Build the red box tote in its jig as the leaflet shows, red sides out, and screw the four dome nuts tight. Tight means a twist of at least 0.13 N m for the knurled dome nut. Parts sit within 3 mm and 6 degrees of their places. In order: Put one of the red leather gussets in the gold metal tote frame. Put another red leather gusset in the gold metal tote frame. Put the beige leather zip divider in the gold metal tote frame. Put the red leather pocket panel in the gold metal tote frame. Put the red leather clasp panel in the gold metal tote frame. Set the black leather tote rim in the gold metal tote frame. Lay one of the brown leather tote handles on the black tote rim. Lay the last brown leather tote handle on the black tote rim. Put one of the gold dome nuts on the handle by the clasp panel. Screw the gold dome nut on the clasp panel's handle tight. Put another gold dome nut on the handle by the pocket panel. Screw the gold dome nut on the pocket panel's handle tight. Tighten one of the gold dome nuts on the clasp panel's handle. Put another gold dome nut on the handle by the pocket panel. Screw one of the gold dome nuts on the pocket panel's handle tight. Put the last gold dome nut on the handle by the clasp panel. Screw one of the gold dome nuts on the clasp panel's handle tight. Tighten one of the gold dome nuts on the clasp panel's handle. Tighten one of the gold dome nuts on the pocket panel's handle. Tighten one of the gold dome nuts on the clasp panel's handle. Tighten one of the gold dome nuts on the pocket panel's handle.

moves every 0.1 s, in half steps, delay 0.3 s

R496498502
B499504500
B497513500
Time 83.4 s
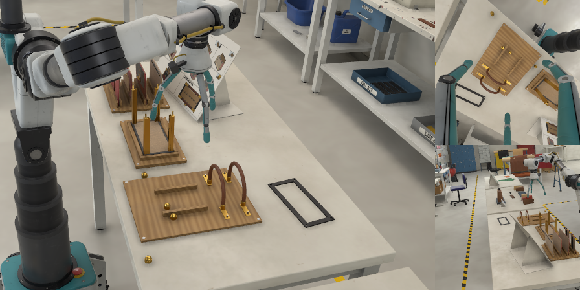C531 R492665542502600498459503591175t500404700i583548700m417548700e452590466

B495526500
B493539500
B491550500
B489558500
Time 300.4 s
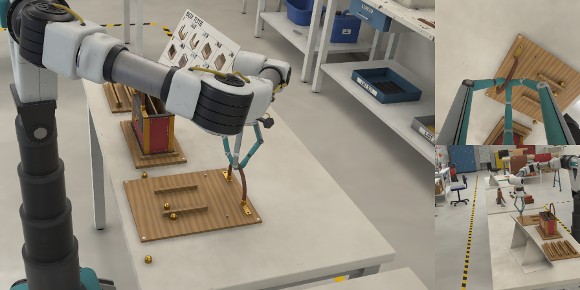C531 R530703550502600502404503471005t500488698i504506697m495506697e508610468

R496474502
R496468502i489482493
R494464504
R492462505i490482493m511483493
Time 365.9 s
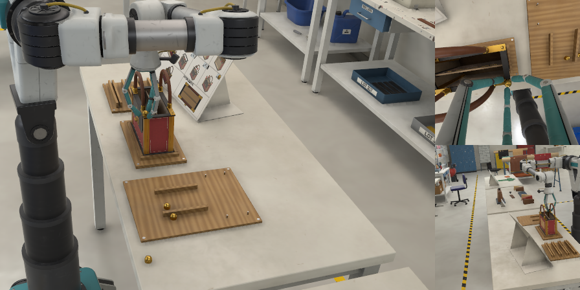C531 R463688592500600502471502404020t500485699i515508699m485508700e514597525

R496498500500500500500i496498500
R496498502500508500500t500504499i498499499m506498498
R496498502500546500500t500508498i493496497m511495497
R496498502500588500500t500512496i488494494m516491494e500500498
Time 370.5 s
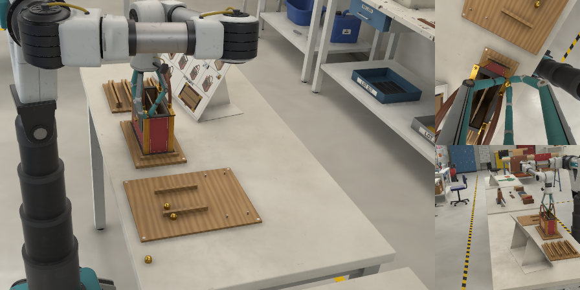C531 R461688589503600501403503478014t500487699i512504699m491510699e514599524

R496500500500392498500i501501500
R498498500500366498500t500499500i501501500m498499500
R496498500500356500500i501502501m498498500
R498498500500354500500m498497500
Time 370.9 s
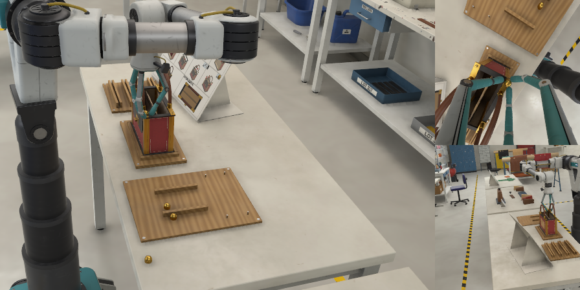C531 R462688589502600502405503468021t500483699i514506699m487512700e514598524

R498498500500380500500t500504501i496499501m503495500
R498498502500424500500e500492498
Rt500504500i495498500m504497500
R496500500t500500499i494497499m501500499
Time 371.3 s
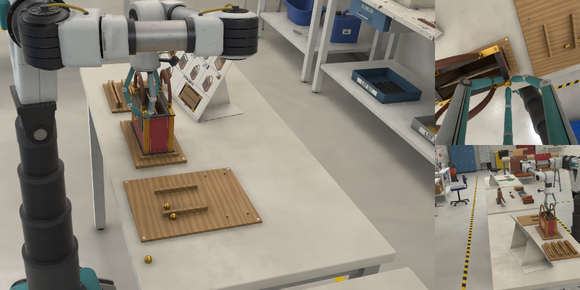C531 R463688591501600503454503411023t500482699i515508699m485510700e514597524

Rt500503499i498499499m502499499
Rt500507498i493496497m508496497
R494498500500526500500t500511497i489493495m513493496
R494498500500568500500t500514496i485491494m517491494
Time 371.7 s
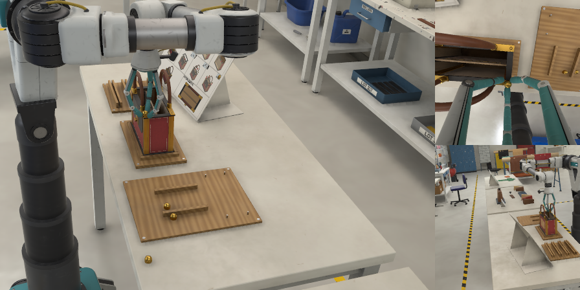C531 R463688592500600503485503401017t500484700i511507700m486508700e514596524

R494498500500606500500
R496498502500630500500
R496498502500640500500i484496494m513490494e502506496
R496498502500642500500
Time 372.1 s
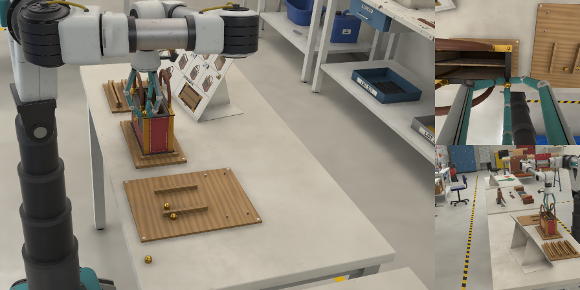C531 R463688592500600503474503404013t500488699i510505699m487507700e514596524

R496498502500618500500t500505498i491498497m506495497
R494496502500576500500t500501500i500499500m500500501
R496498502500538500500t500499500i500501500m498499500
Rt500499500i501502500m497499500
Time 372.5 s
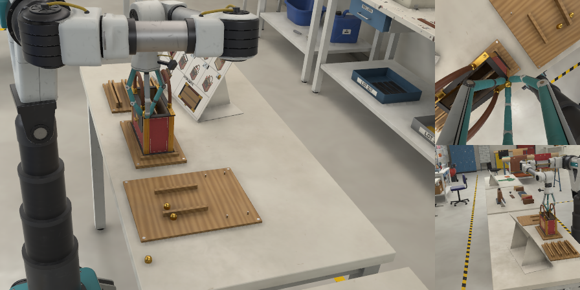C531 R462688589502600502415503447012t500489699i512503699m489508699e514597524

Rt500498500i501503500m496499500
R496498502500502500500t500498500i501503500m496499500
R496500500500478500500t500497500i502503500m495500500
R498500500500434500500
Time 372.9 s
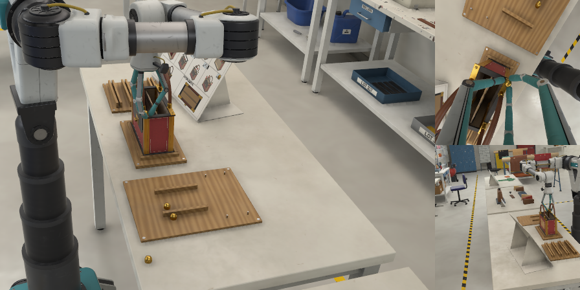C531 R461688589503600502403503478017t500486699i515502700m489511699e514598524

R498500500500392500500i501501500
R498498500500366498500i500502500m500499500e500488498
R498498502500358498500i499502500
R496498502500356498500t500499500i499502500
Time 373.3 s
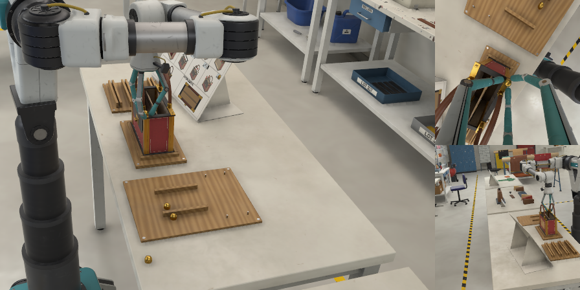C531 R461688589502600502405503468023t500483699i517506700m484511700e514598524

R496498502500380500500t500505500i494499500m504497500
R498498500500422500500t500505500
R498498500t500505500i495498500m504497500
Rt500502499i499499499m501499499
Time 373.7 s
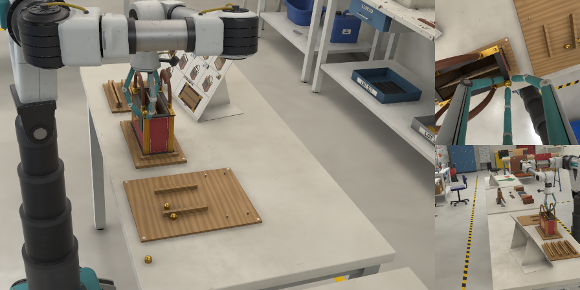C531 R463688591501600503454503411024t500482699i516508700m484510699e514597524

Rt500506498i494496498m507497498
R496498500498502500500t500510496i489493495m512494495
R496498500498526500500t500513495i486491494m515492494
R496498500500568500500t500512496
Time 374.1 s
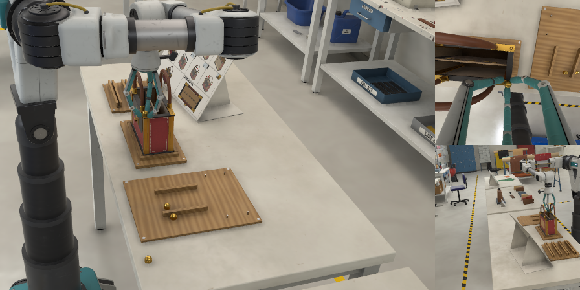C531 R463688592500600503486503401018t500484700i512507700m486508700e514596524

R494498500500606500500e502502496
R494498500500630500500i487494495
R494498502500640500500i485496495m512491496
R496498502500642500500i484498495m510491496
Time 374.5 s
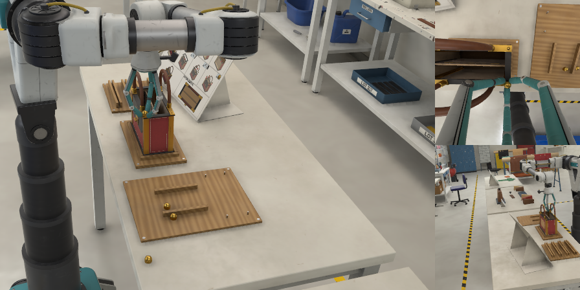C531 R463688592500600503474503403013t500488698i510505699m486507699e514597524

R496496502500620500500t500504499i492499498m505495498
R496498502500578500500t500501500i500499500m500500499
Rt500498500i501501500m498499500
Rt500498500i501502500m497499500
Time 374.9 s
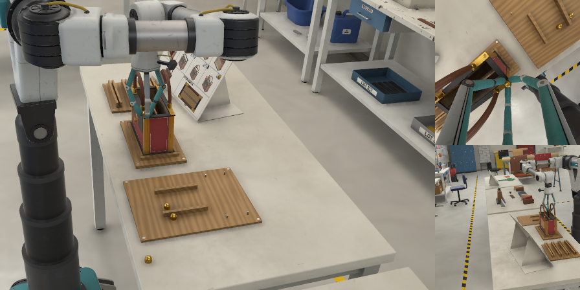C531 R462688589502600502416503446012t500488698i512503699m489508699e514598524

R498498502500504500500t500498500i501503500m496499500
Rt500498500
R498498502500478500500e502494494
R498498500500434498500m498498500
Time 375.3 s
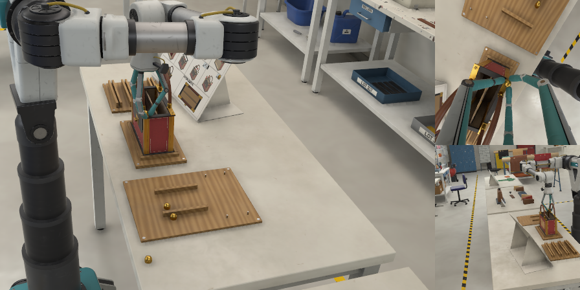C531 R461688589502600501403503477016t500486698i514503699m489510699e514599524

R496498500500392498500
R496498500500368498500t500501500
R496498500500358500500t500499500i501502499
R498498500500356500500i501503500e500490496
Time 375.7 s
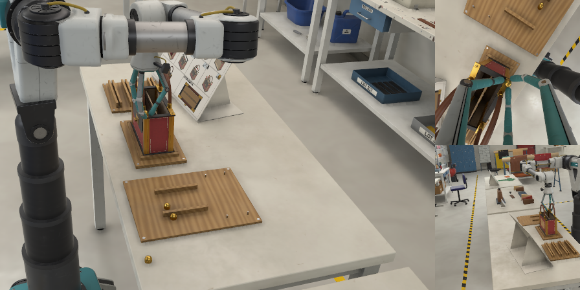C531 R462688589502600501405503467020t500485698i515505699m485510699e514598524

R498498500500378500500t500498501
R498498502500422500500t500498501
R496498502500462500500i500501500m500500501
hold
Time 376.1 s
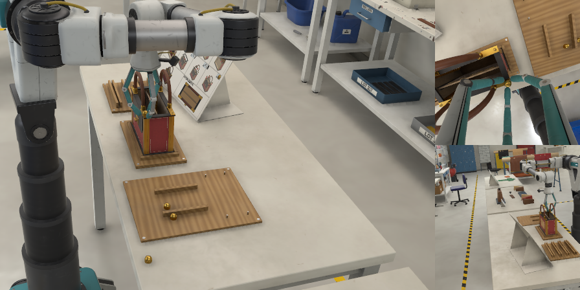C531 R463688591501600503454503411021t500484698i515507699m485509699e514597524

hold
hold
Rt500502500i498499500m503498500
R496498500500502500500t500505500i496498500m505497500
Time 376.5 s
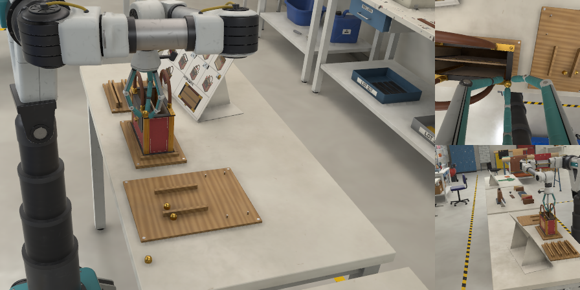C531 R463688592500600503486503401023t500482699i516508699m484509700e514596524

hold
Rt500506499i496498500m501500499
R496500500500502500500t500507499i496498500
R496500500500508500500i500501500
R494498500500546500500t500506500m501499500
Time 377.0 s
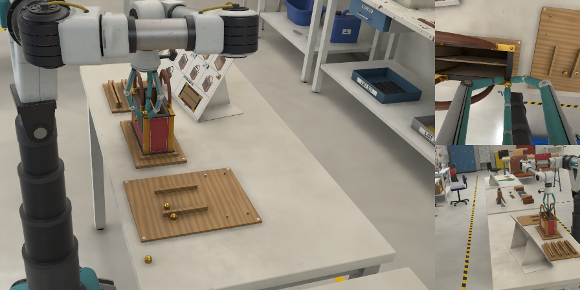C531 R463688592500600503486503401019t500483700i513507699m486508700e514596524

R494498500500588500500t500506500m501499500
R496498500500622500500t500507500m500499500e502506496
R496500500500636500500t500504498i495497498m504497498
R498500498500640500500t500507496i488494496m509494496
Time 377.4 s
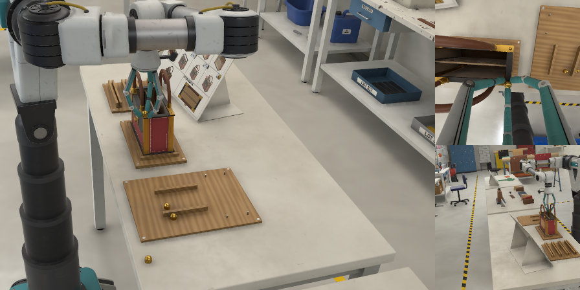C531 R463688592500600503480503402017t500487700i513507700m486509700e514596524

R496500498500634500500i489495496m509495497e504506494
R496498500500598500500t500503500i497499499m501499500
R496498500500556500500t500501501i502502500m497500501
R496498502t500500501i503503501m495499501
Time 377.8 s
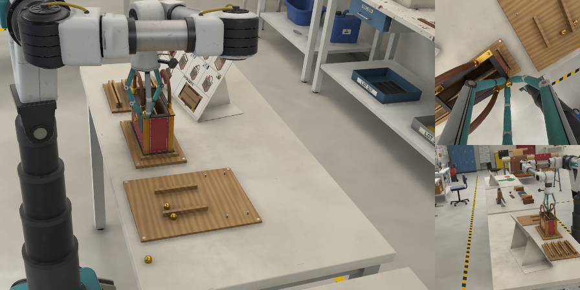C531 R462688590502600503421503439014t500489700i513506699m488507699e514597524

R496500502500508500500t500499500i503503501m495499501
R498500502500504500500t500499500i503503500m495499500
R498500502500496500500t500495499i505503500m493501500
R498498500500456500500t500492499i502502500m493501500
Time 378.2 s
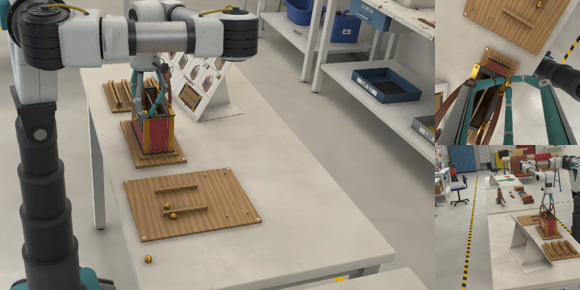C531 R461688589503600502403503477018t500487701i515507699m487511700e514598524

R498498500500412500500t500494499i500501500
R496498500500376500500t500499500i497499500m499500500
R496498500500360500500t500502500m503499500e500490498
R496498500500356498500m504498500
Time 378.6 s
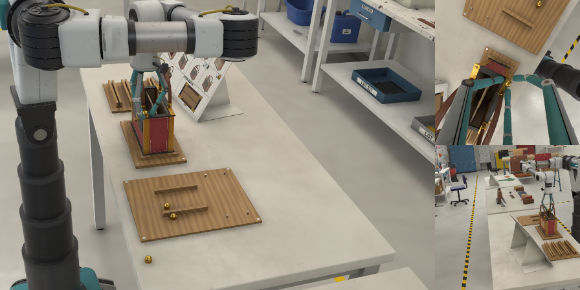C531 R461688589503600502404503473029t500482700i519510700m480511700e514598524

R498498502500362498500t500504500i497499500m503499500
R498500502500400498500t500507500i495497500m505497500
Rm505497500
Rt500502500i495497500m505497500
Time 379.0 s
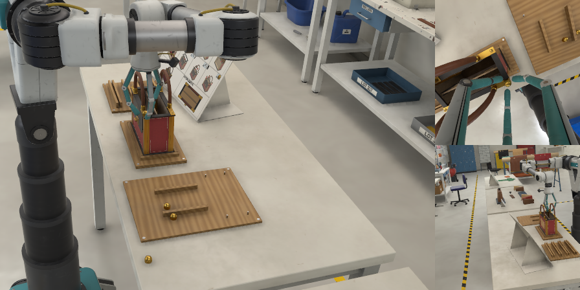C531 R463688591501600503445503416027t500481700i516509700m481511700e514596524

Rt500501499i495497500m505497500
Rt500506498i496498498m504498498
R496498500498508500500t500510497i491495496m509495496
R496498500500546500500t500515496i486492494m514492494
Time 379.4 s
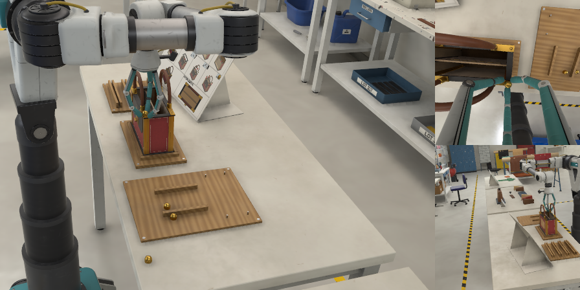C531 R463688592500600503485503401018t500485701i512507700m485508700e514596524

R496498500500588502500t500514495i486492494m515492494
R494498500500622502500t500511496e502506494
R494498500500636500500i485495494m514490494
R494498500500640500500i484497494m513488494
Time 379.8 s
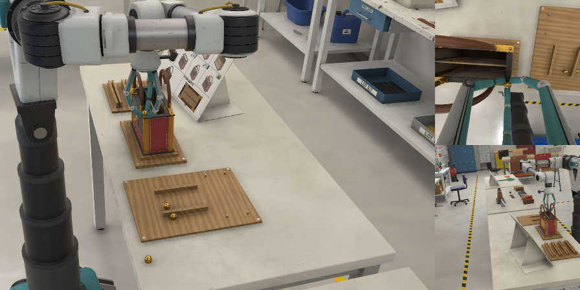C531 R463688592501600503480503402013t500488699i510505699m486508700e514596525

R494498502500634500500t500507498i488498496m509491496
R494498502500600500500t500502499i496499499m503497499
R494498504500558500500t500499500i501500500m499500500
Ri501501500m497500500
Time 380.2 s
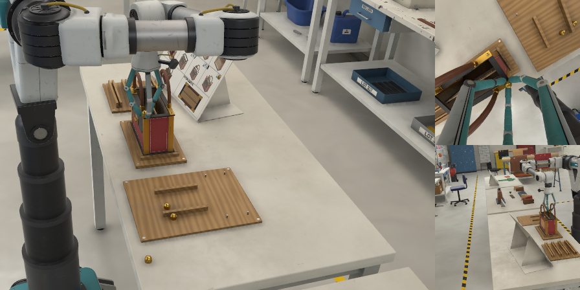C531 R463688590502600502421503438012t500490699i511503699m488509699e514597524

R496498504500508500500t500500499i501502500m496500500
Rt500499499m496501500
R498498500500494500500t500498499i501503499m496501500
R498498500500456500500t500498500
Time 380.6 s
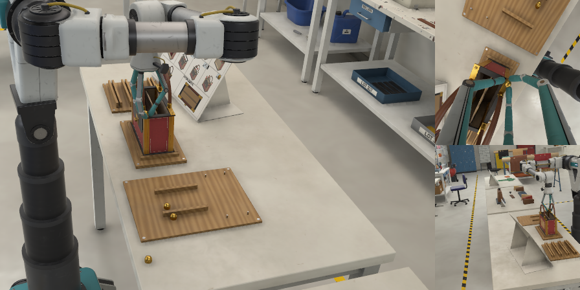C531 R461688589503600501403503477016t500487699i514503700m488511699e514598524

R498498500500412500500i501502500m499500500e502490494
R498498500500376500500t500498500i501502500m501499500
R498498502500362498500t500498500m502498500
R496498502500356500500i500502500m501498500
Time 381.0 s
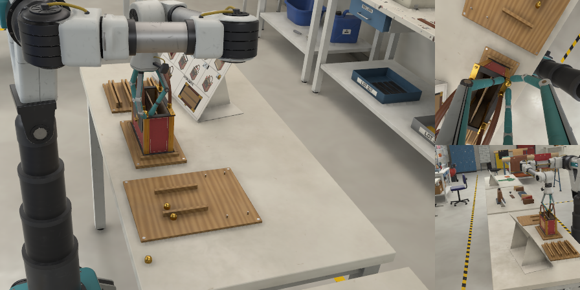C531 R461688589502600501404503473022t500485699i515506699m483512699e514598524

R496498502500362500500t500501501i498501501m501498501
R496498500500400500500t500503501i496500501m503497501
Rt500504500i496499500m504497500
Rt500500499i495497500m505497500
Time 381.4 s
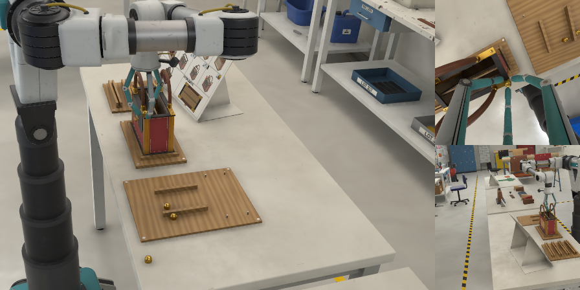C531 R463688591501600503445503417023t500482699i516508699m485510699e514597524

Rt500500499i495497500m501499500
Rm502499499
R496498502500508500500t500505499i496497498m506497497e500494498
R496498502500546500500t500509497i491495495m512494495
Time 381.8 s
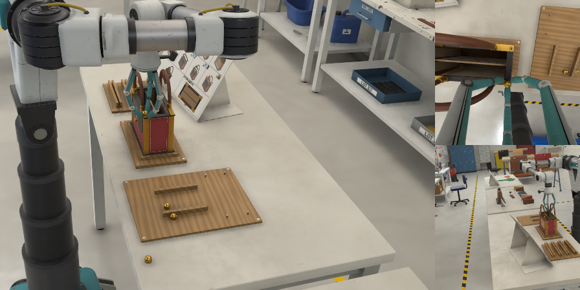C531 R463688592500600503485503401018t500483700i512507700m486508700e514597524

R496498502500588500500t500513496i486492493m516491494
R496500500500620500500
R496498502500636500500t500507498i485495494
R496498502500642500500t500505499i486497495m511492495e502508494
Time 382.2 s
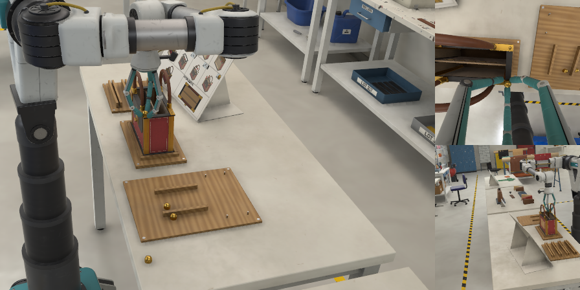C531 R463688592500600503479503402016t500484699i511506700m487507699e514596524

R496498502500636500500t500506499i484497495m513491495
R496498502500598500500t500507498i483497494
hold
R496498502500522500500i483498494m511487494
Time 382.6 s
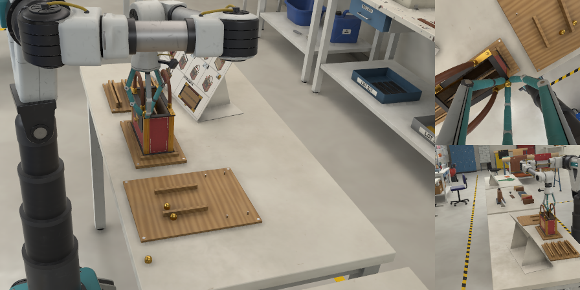C531 R462688590502600502421503438013t500487698i512504699m489507699e514598524

hold
Rm509485494
hold
R498498504t500509497i483499495
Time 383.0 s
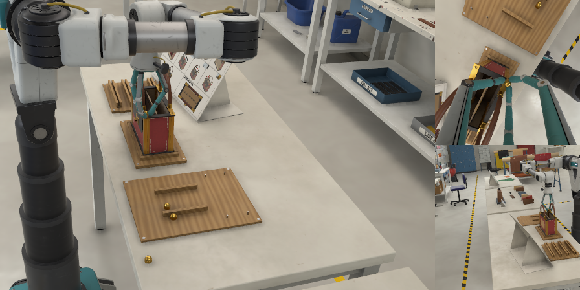C531 R461688589502600501403502477013t500487698i512504699m491510699e514598524

Rt500505499i492499498m504492498
Rt500501500i500499500m500501500
Rt500499500i501500500m499501500
R498498502500500498500t500498500i501500500m498501500
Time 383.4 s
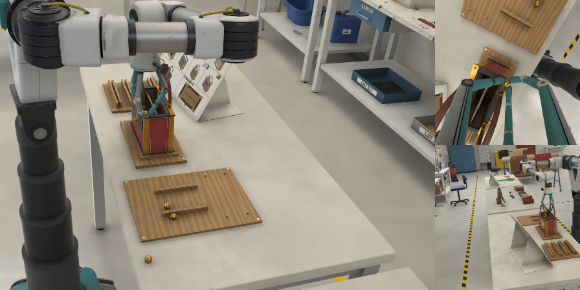C531 R461688588502600501402502478013t500486698i511504699m491509699e514598524

Rt500497500i501501500m498501500
R496498500500502498500t500498500i500500499
R498498500500478500500t500500499m499500500
R498498500500434500500t500501500m499500500
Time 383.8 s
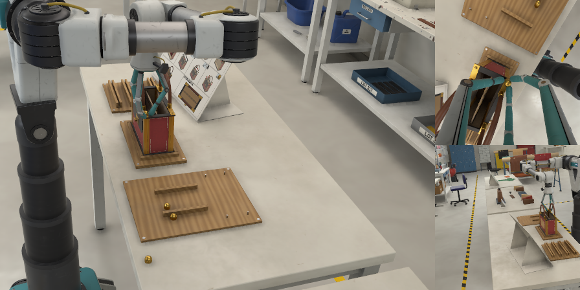C531 R461688589502600501402503478017t500484699i514505700m490511699e514598524

R498498500500392500500t500501500e502490494
R498498500500366500500
R496498500500358500500
R496500500500354500500t500499500i502502500m498500500
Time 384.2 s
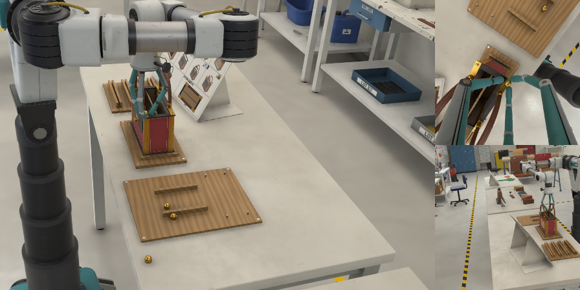C531 R462688589502600502408503461019t500484698i514506699m488511699e514598524

R498500502500378500500t500503501i496501501m502495500
R498500502500422500500
Rt500499501
R494498500500490500500t500498500i495497500m500499500
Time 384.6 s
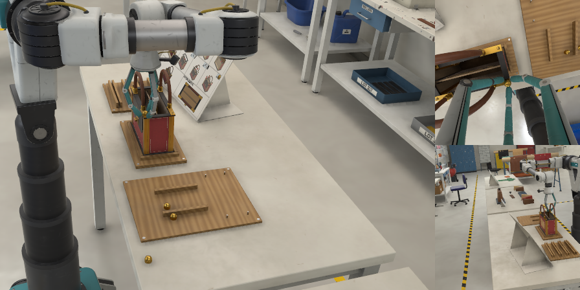C531 R463688591500600503463503407020t500484699i515506699m487511699e514597524

Ri495497500
Rt500503500i498498499m504497499
R494498502500526500500t500508498i493496497m509494497
R494498502500568500500t500512496i488493494m514492494e500498498
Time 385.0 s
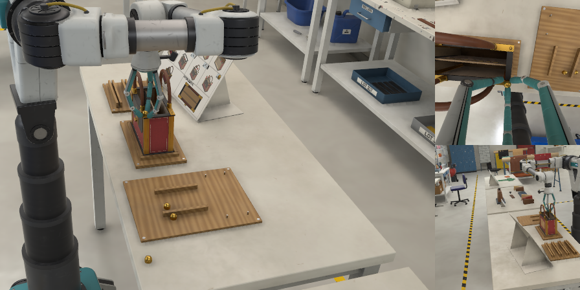C531 R463688592500600503486503401018t500483700i511506700m486508700e514596524

R494500502500608500500t500513495i485492493m516491493
R494498502500632500500t500510497m515490494
R496498502500640500500i483495494m513490495
R496498502500642500500t500508498i483496494m512490495
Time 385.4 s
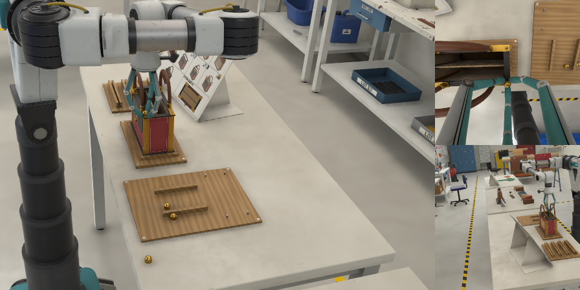C531 R463688591500600503467503406013t500487699i511504700m488508699e514596524

R496498502500620500500t500504499i491498498m506495498e502506494
R496498502500578500500t500500499i500499500m500500499
R496498502500538500500t500499500i501501500m499500500
R496498502500514500500t500499500i501501500m498499500
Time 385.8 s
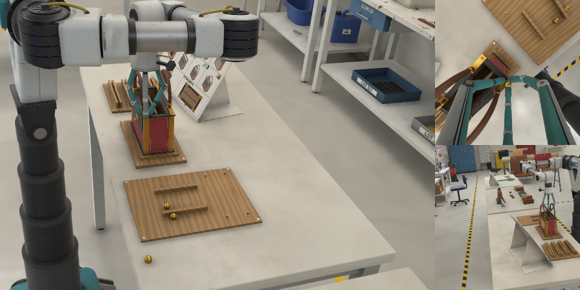C531 R462688589502600502411503455013t500488699i512503699m490508699e514598524

Rt500498500i501502500m497500500
Rm497500500
R498498502500478500500i501502500m497500500
R498500500500434498500i500501499
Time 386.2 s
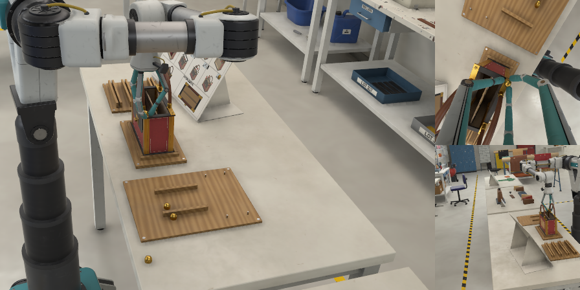C531 R461688589502600501403503478017t500485699i515503700m489510699e514598524

R498500500500392498500t500501500
R496498500500366498500t500501500i501502500
R496498500500358500500t500499500i501503500m499499500e500488496
R496498500500356500500t500498501i501503500m498499500
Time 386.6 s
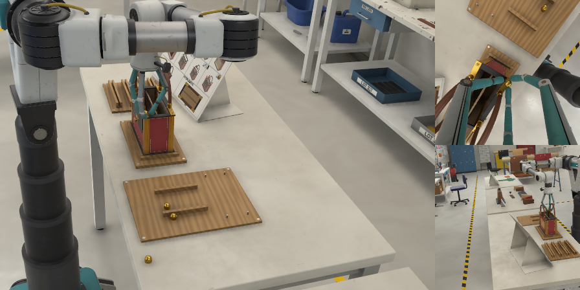C531 R462688589502600502408503461020t500484699i515505700m486510699e514598524

R498498500500380500500t500502501i495499500m503496500
R498498502500422500500i495499500
Rt500500501
Rt500499500i495498500m499500500
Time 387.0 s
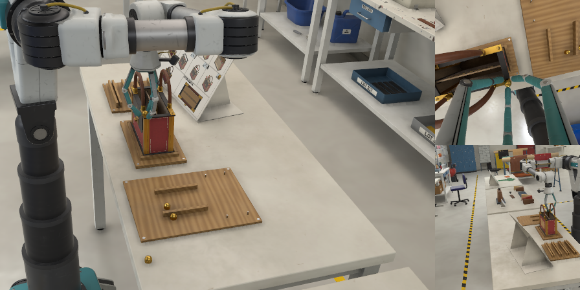C531 R463688591501600503462503407022t500483699i516508699m485509699e514596524

Rm500500499
R494500500500502500500t500503499i498498499m504498499
R496500500500526500500t500508498i493496497m509495497
R494498500500568500500t500512496i488493494m514492495
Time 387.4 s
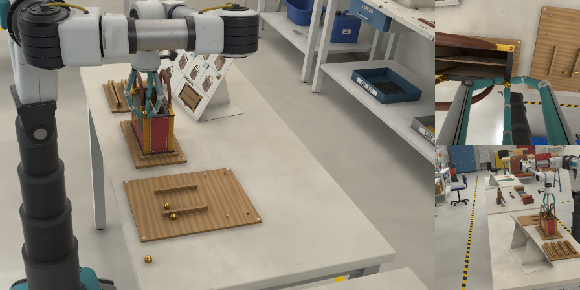C531 R463688592500600503486503401018t500484700i511507700m485508700e514596524

R496498500500608500500t500513496i486492494m515491494
R494498502500632500500e502506496
R496498502500640500500i485495495
R494498502500642500500m512490495
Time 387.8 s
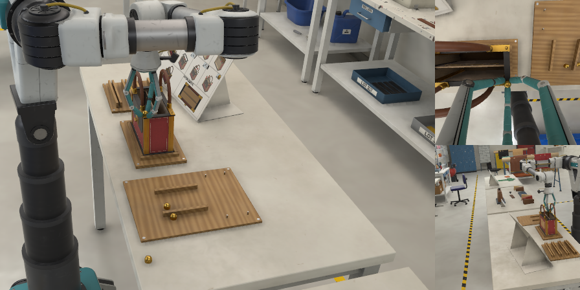C531 R463688591500600503467503406013t500487699i511505699m488508699e514596524

R494498502500618500500t500504499i492498498m506495498
R494498502500578500500t500499500i499500500m499500500
R496498504500538500500i501501500
Rt500499500m497500500
